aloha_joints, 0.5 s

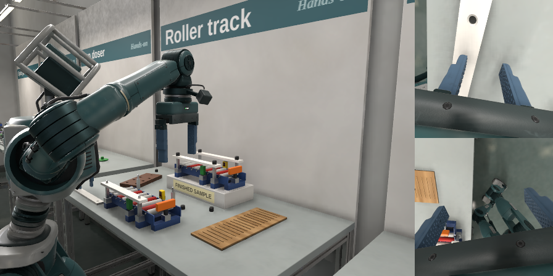R joints 142 68 -108 103 -64 115 -95, 358 -360 340, 0 0 -100, -73 -68 0, 110. L joints 87 143 -105 123 -98 76 -83, 77 543 30, -1 0 -100, 89 45 -1, 48. Torso joints 398. Base. Camera 206 -1051 468, 31 94 -13, 95 -31 1
[1.523, 2.501, -1.835, 2.154, -1.708, 1.318, -1.440, 0.43, 2.480, 1.195, -1.889, 1.806, -1.115, 2.008, -1.662, 1.00, 0.398, 0.000, 0.000, 0.000]

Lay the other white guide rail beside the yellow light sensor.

[1.326, 2.521, -1.801, 2.378, -1.715, 1.172, -1.243, 0.43, 2.479, 1.195, -1.889, 1.807, -1.115, 2.008, -1.661, 1.00, 0.399, 0.000, 0.000, 0.000]
